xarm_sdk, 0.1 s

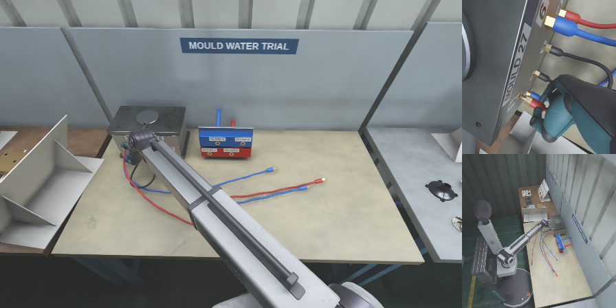R 675 640 114, 35 90 -25, 6 -29 -96, 0, tips 19 37 104, 18 62 105, 7 33 70, -8 28 65, -17 31 56. Base. Camera 32 175 822, 66 1 -75, 2 -100 0
arm.set_servo_cartesian([675.0, 640.2, 114.1, -104.8, -9.0, -18.6])
arm.set_gripper_position(0)
arm.move_thumb(18.6, 37.0, 104.3)
arm.move_index(18.4, 61.8, 104.6)
arm.move_middle(6.9, 32.7, 69.8)
arm.move_ring(-8.1, 28.5, 64.5)
arm.move_little(-16.7, 30.7, 55.9)
base.move(0.0, 0.0, 0.0)

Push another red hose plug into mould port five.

arm.set_servo_cartesian([679.4, 640.3, 114.6, -105.0, -8.8, -18.7])
arm.move_thumb(20.5, 60.0, 80.9)
arm.move_index(23.1, 40.3, 89.8)
arm.move_middle(6.9, 32.9, 69.8)
arm.move_ring(-8.2, 28.6, 62.8)
arm.move_little(-16.2, 30.7, 56.7)
base.move(-0.1, 0.0, 0.0)
